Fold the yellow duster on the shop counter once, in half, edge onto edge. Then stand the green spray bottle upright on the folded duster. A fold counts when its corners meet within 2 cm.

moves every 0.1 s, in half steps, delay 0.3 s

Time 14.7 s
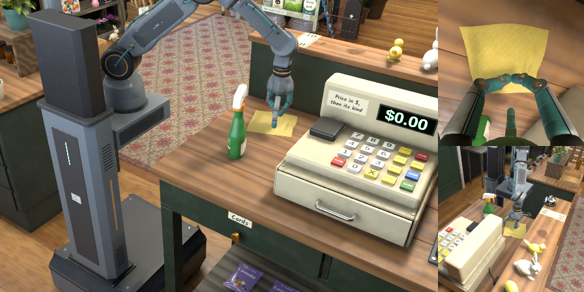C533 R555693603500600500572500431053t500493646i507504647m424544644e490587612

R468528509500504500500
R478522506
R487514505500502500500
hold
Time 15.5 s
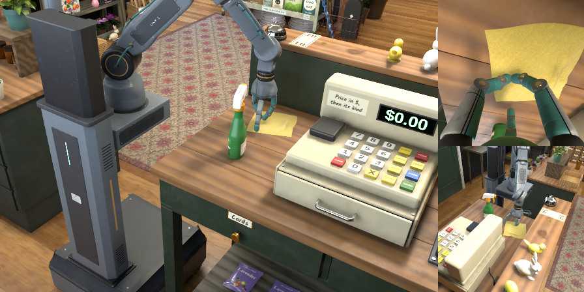C533 R544700606500600500569500428053t500493646i507504647m424544644e487583613

Ri508504500
Ri507503501
Ri504502501
hold
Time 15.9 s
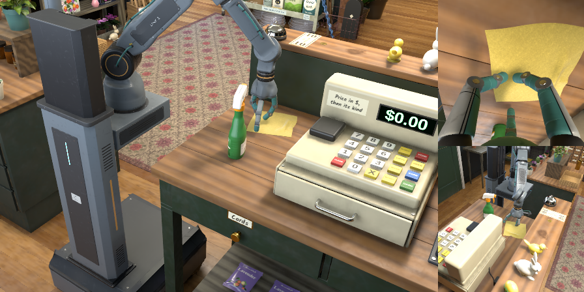C533 R543700606500600500569500428062t500483646i511507645m424544644e487583613

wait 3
R492498499
R483500499
R475500498
R470502499
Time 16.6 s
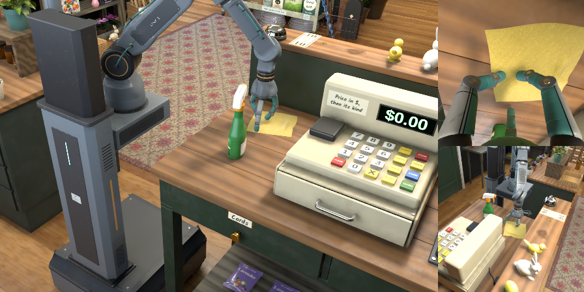C533 R543700606500600500569500428068t500481646i516509646m424544644e487583613

R477506499
R485512500
R494512500
R497510501
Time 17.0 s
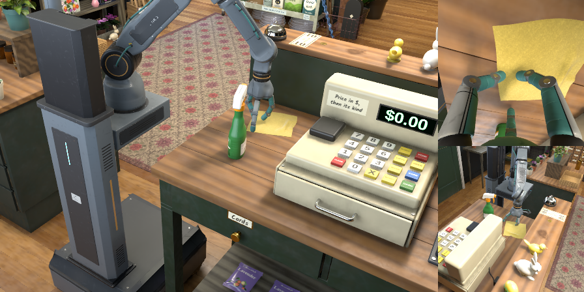C533 R540700606500600500569500428068t500481646i516509646m424544644e485581613

hold
hold
hold
Rt500511500i493496500
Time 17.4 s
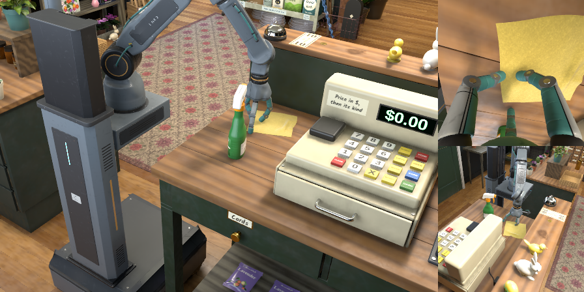C533 R538702606500600500569500428067t500481646i516509646m424544644e485582613

hold
Rt500511499i492495500
Ri493496499
hold
Rt500502500
hold
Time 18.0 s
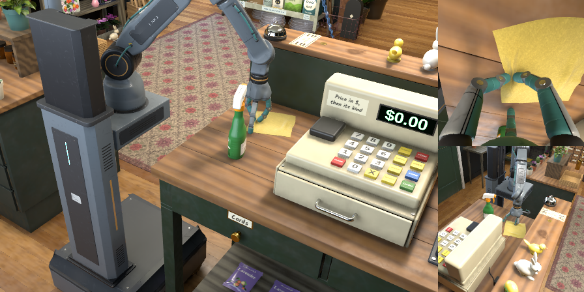C533 R538702606500600500569500428056t500491646i510506646m424544644e485582613

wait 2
R501496498
R504486500
R510472498
R518462499
R528460496
R539464495500498500500
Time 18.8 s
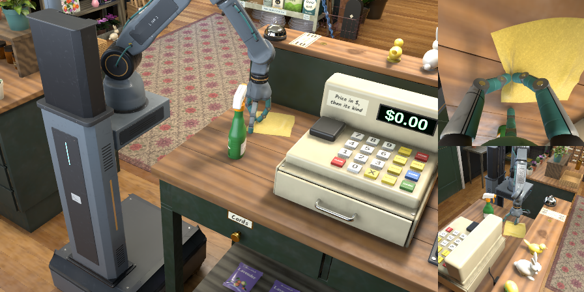C533 R539701606500600500569500428055t500492647i509506647m424544644e485581613

R549470492
R553478492
R556490491
R558500491500498500500
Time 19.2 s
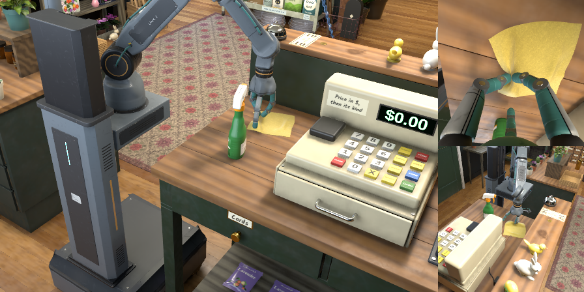C533 R543695605500600500570500428055t500492647i509505647m424544644e484581613

R558510491
R553518492
R547526491
R538530492
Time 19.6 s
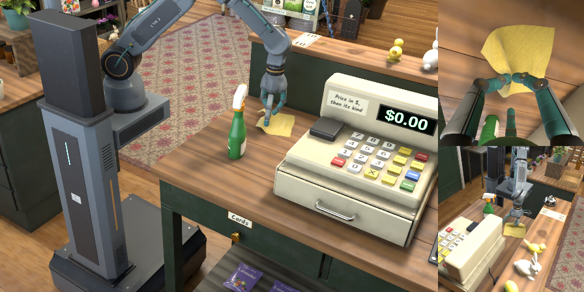C533 R552693604500600500570500429055t500492647i509505647m424544644e489585612

R528526494
R520520498
R511512500
hold
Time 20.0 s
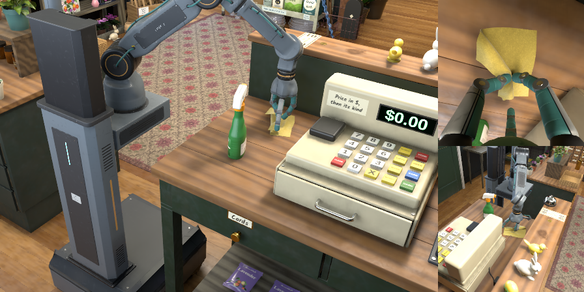C533 R561697602500600500571501429055t500492647i509506647m424544644e495592611

hold
hold
hold
R500486500t500493500i505502499m510494503
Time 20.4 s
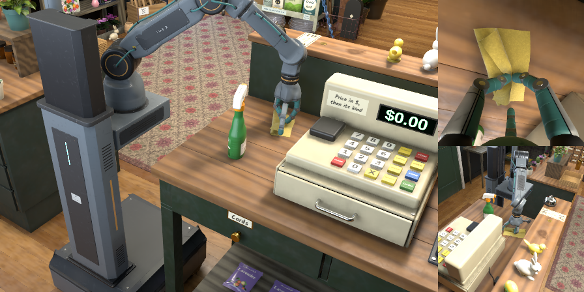C533 R563700602500600500571500429055t500492647i509505647m424544644e498595611

R500474500500498500500m516491503
R498462499
R496458500500494500500m512493500
R487466501500482500500m510494500
R478480500500468500500m510494500
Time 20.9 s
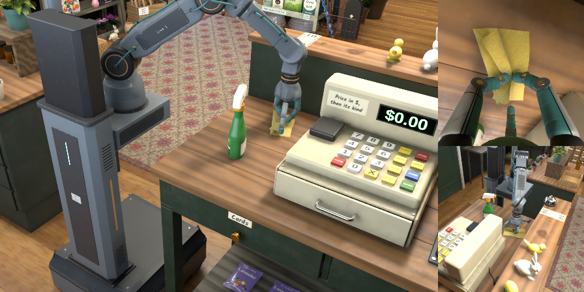C533 R564698602500600500571500429053t500487647i511506646m432539646e497595611

R472490499500458500500m511494500
R473494497500454500500m511494500
R472496499500452500500m510494500
R470496499500452500500m511494500
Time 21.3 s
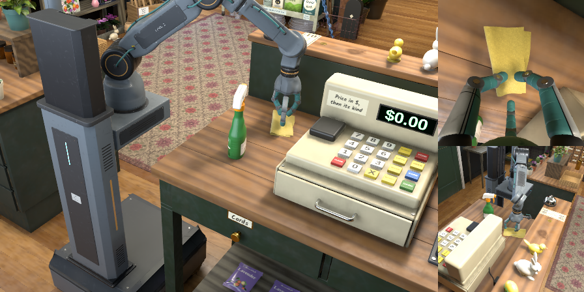C533 R562693602500600500577500436046t500485647i514508646m446531647e494591611

R470496499500452500500m510494500
R471500497500454500500m510494500
R474508500500464500500m510494500
R478522500500474500500m510494500
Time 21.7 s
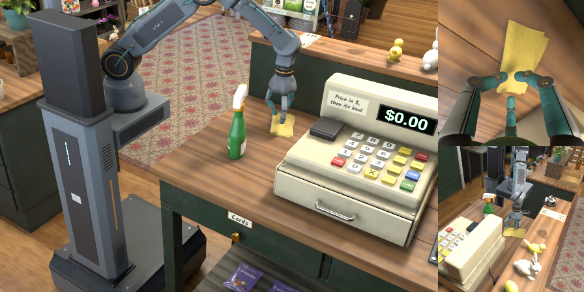C533 R557692601500600500591500459037t500485647i514508646m458524647e491588611

R491532501m510494500
R508534497498494499500m510494500
R523530497499498497500m511494500
R535522495497500492500m511494500
